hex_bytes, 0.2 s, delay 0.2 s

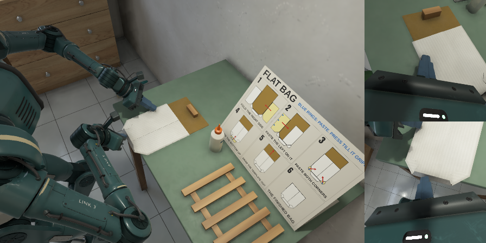R -207 810 561, 33 77 54, 85 0 -53, 0. L -108 817 709, 71 70 -6, -8 0 -100, 0. Base. Camera 837, 1 79 62, 100 -1 0

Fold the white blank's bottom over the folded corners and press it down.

84781C88980973C808FF9800800800800800800FFF800800800
